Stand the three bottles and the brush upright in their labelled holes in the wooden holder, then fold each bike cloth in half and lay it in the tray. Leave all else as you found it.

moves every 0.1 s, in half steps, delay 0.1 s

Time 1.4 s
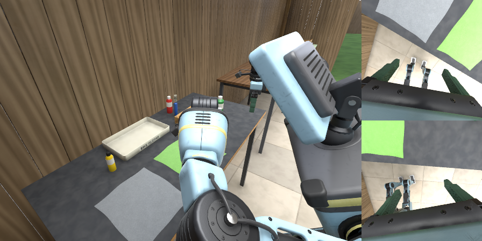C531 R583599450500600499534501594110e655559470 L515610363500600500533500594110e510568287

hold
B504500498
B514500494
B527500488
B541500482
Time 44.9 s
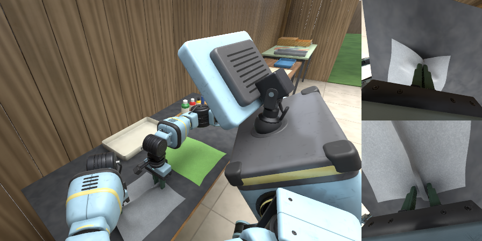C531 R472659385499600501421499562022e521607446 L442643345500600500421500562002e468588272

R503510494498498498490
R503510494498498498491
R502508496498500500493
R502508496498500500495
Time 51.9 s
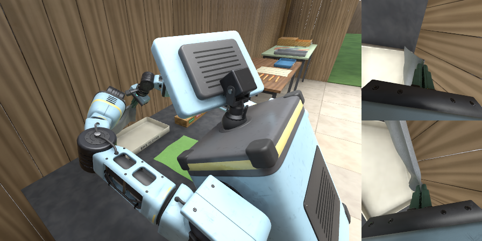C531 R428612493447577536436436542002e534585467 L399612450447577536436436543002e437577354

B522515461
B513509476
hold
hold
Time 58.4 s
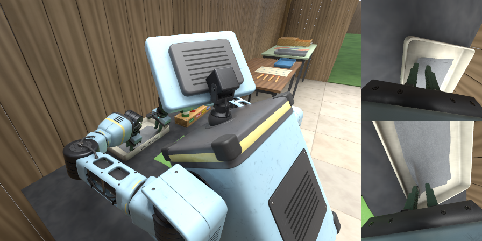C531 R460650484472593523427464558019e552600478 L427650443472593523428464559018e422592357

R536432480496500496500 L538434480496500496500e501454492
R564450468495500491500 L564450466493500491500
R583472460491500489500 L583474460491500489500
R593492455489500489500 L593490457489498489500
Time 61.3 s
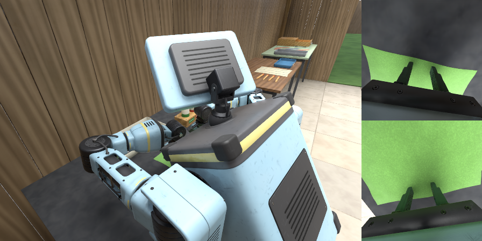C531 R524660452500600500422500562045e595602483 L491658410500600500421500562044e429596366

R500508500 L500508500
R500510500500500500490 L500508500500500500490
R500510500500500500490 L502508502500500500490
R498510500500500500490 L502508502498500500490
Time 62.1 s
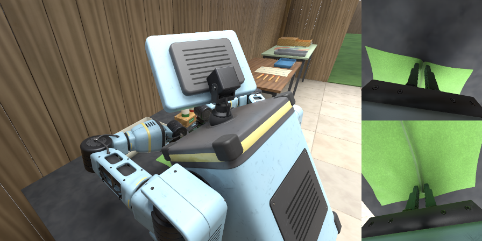C531 R524660451501600500422501562014e594602483 L492658411500600500421500562014e429595366

R500508498500500500500 L500506502500500500493
hold
hold
hold
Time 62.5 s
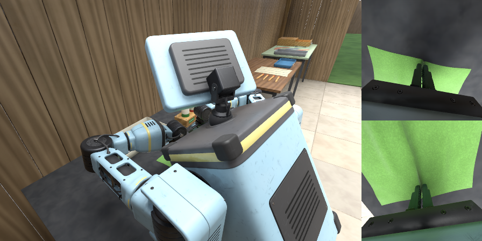C531 R524660451501600501421500562006e594602483 L492658411500600500421500562004e429595366

R500484500 L500484500
R500458500 L500456500
R500428500500500500495 L500428502500500500495e498452496
R500408498 L500410500
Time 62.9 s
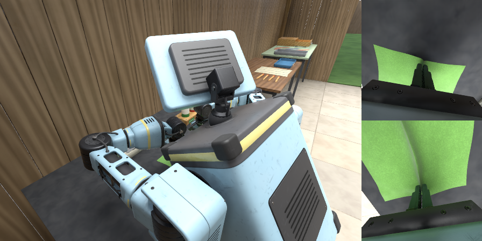C531 R524654451501600500421501562005e594600483 L492652411500600500421500562003e429593366

R500398498e496452502 L500398500
R498392502e496448502 L496392502
R491392505500500502500e488450499 L489392505502500500500
R481398512502498504500e480454498 L479398512504500504500e501464490
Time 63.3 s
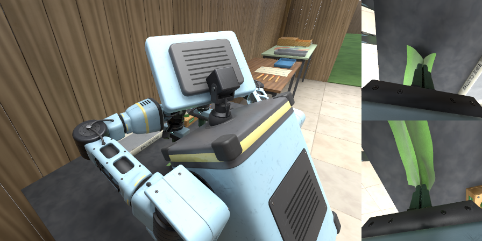C531 R523631452500600500422500562002e593590483 L491630411500600500421500562002e430581365

R455416526505500509500 L453414525505500509500e504452484
R432438539509500511500 L430440539509500513500
R414462549512500515500 L412464549512500517500
R404486552516502520500 L404488552514500520500
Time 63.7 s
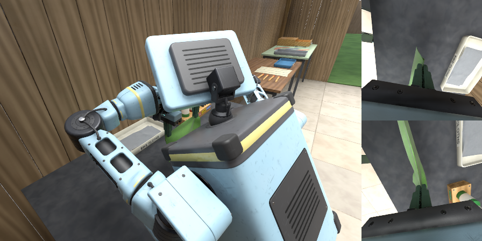C531 R512614458493600505421492561002e586582483 L480613417493600506422491561002e430570361

R402498554516502520500e450496497 L402498554514500520500
R404502556516500520500 L402500554516500520500
R404500556516500520500 L402500554516500520500
R404500556516502520500 L402500554516500522500e493496489
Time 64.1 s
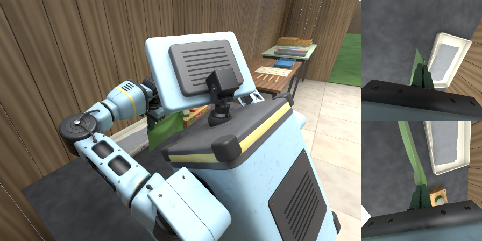C531 R488613471479596517425473560002e572582482 L456612431478596518424472559002e427571357

R402502556516502520500 L402502554516502522500
R402502556516502522500 L402502554516502520500
R402504556516502522500 L400504552514500520500
R402502556516500520500e449508487 L400502554516500520500
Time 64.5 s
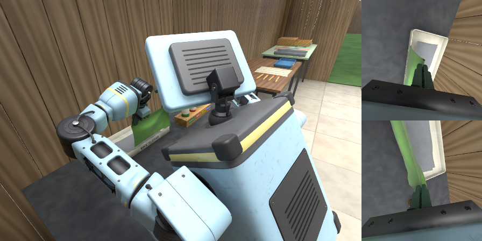C531 R467612483465590528430456556002e561583480 L435612443465590528430455556002e426572356

R404504556516500520500e447502484 L402502554516500520500
R406504557516502520500 L404504552514500520500
R412510553514502518500 L410510551514500520500
R421520548512502515500 L421520546512502517500
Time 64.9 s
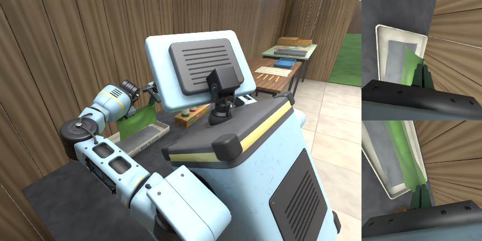C531 R447613495454581536437442551002e548585476 L415612454454581537437441550002e426575358

R440536540509500511500 L440536536507502511500
R461550530506500505500 L459548528504500504500
R478562522 L476560520
R491566511498500498500 L489566509498500498500
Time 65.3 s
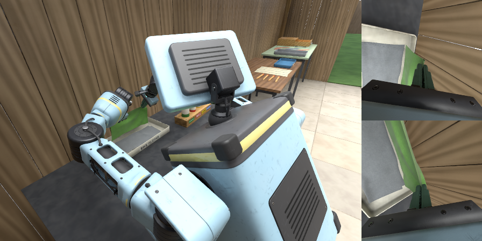C531 R437621501451578539440437549002e541589473 L405620460451577540440437548002e427580361

R513570491493500491500 L513570489493500491500
R535568475490500485500e515520510 L535570473489500487500
R546566467488500483500e521516512 L544568464486500482500
R546564465488500483500e521520510 L546566463486500482500
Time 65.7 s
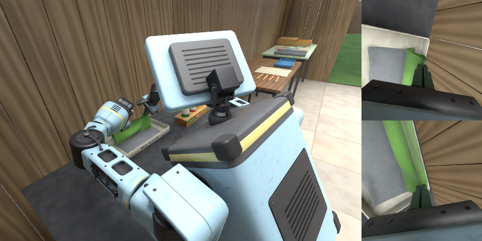C531 R442637497458584534434446553002e543596474 L410636456458584534434446553002e425588361

R548566465486500482500e519524510 L546564465486500482500
R546564465486500482500e519524508 L546564465486500482500
R544556466490500485500e517520508 L542556468490500485500
R537544470491500489500e517516508 L535542471491500489500
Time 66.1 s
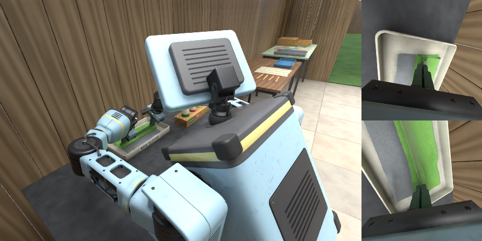C531 R452650489468591526429459557002e547600476 L420649449468591526429459557002e424593359

R533532475493500491500e517510508 L533532475493500491500
R526524481 L526524479494500495500
R515514488498500496500 L513514487
L504504496
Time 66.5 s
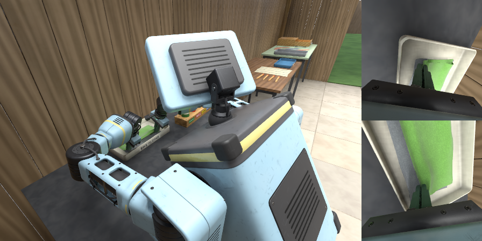C531 R457655485472593523427464559002e550602477 L425654445472593522427464559002e423595357

hold
hold
R500500500500500500517 L500500500500500498517
hold
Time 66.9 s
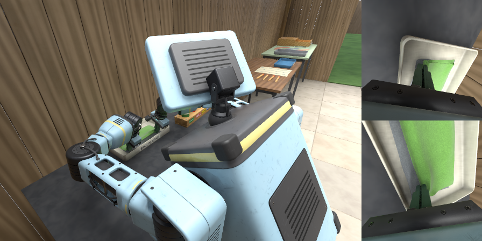C531 R457656485473594522427465559008e550602477 L425654445472593522427464559012e423595357

hold
hold
R502490498 L502490498
R507472495 L507474495
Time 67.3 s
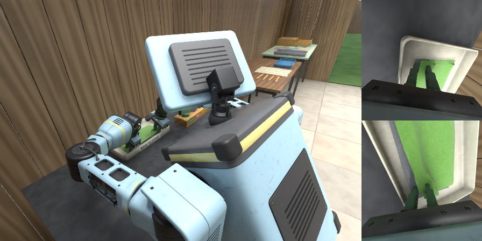C531 R457655484473594522427465559019e550602477 L425654444473594522427465559019e422595357

R502464498 L502464498
R487470509 L489468511
R480492516 L480492516
R485520512 L485522510
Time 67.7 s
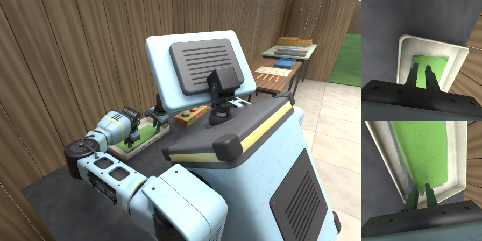C531 R456649486473594522427465559019e548600477 L424648446473594522427465559019e423593358

R493536505 L494536503
R498536500 L498536502e502510502
R500524500 L500524502
R500512500
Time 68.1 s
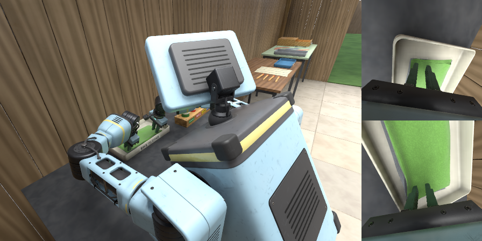C531 R455656486473594522427465559019e548603476 L423655446473594522427465559019e423595359

L500506500
hold
hold
R504488496 L504488496
R509468493 L509468493
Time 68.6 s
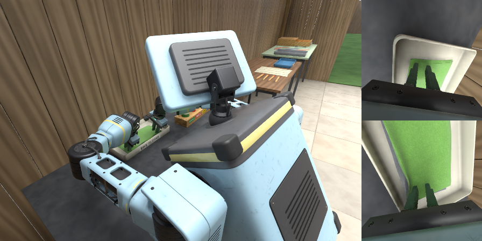C531 R455656486473594523427465559019e548603476 L423655446473594522427465559019e423595358

R511444493 L511444493
R513430491500500500540e513462507 L511430491500498500540
R519420490500500500540e515456508 L512422481500498500540
R532418485500500500540e527458511 L515420469500500500540
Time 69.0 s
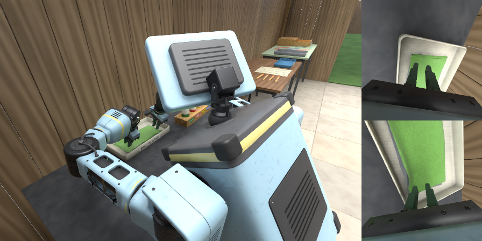C531 R458643485473594523427465559033e551596478 L425642444472594522427465558026e422587356

R544422480500500500540 L520424458500500500540
R553438477 L523438448498500500532
R542454480 L520454458
R529472487 L513472471
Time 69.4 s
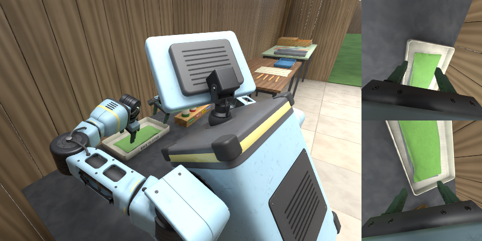C531 R467628480472593523427464559080e559589480 L430627435472593523427464558080e419580349

R515486495 L505488486
L502496496500500500500
L500500500
hold
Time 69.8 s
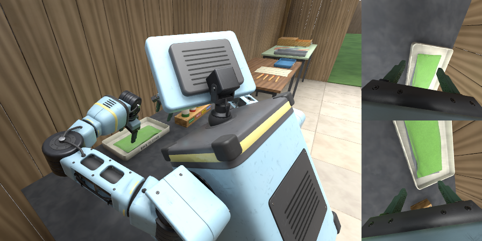C531 R470625479473594523427465559080e560588481 L431624432472593522427464559080e419579348

hold
hold
hold
hold
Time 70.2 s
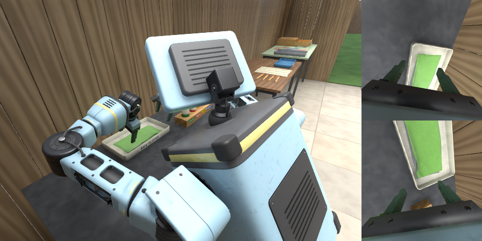C531 R470625479473594523427465559080e560588481 L431624432472593522427464558080e419579348

hold
hold
hold
hold
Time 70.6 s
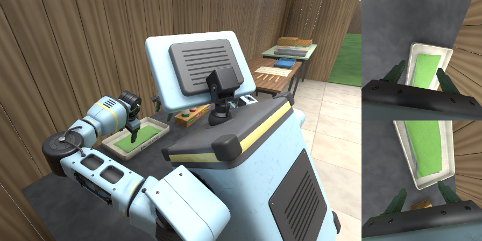C531 R470625479473594523427465559080e560588481 L431624432472593522427464558080e419579348

done
